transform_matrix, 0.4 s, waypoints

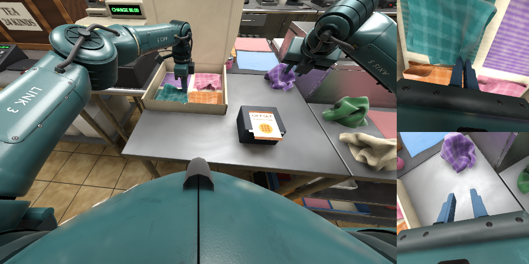R 534 -318 156, 58 -28 -77, -43 -90 0, 30. L 622 61 28, 0 0 -100, 100 -10 0, 5. Base. Head 0 52. Camera 104 0 377, 62 0 -79, 0 -100 0
right matrix: 0.694 -0.433 0.575 0.534 -0.333 -0.901 -0.276 -0.318 0.638 0.000 -0.770 0.156; gripper: 0.030
left matrix: 0.096 0.995 -0.002 0.622 0.995 -0.096 0.000 0.061 0.000 -0.002 -1.000 0.028; gripper: 0.005
base: 0.000 0.000 0.000
head: 0.001 0.908

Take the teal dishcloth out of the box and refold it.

right matrix: 0.694 -0.433 0.575 0.534 -0.333 -0.902 -0.276 -0.318 0.638 0.000 -0.770 0.156
left matrix: 0.097 0.995 -0.001 0.621 0.995 -0.097 0.000 0.064 0.000 -0.001 -1.000 0.036; gripper: 0.000
head: -0.002 0.906
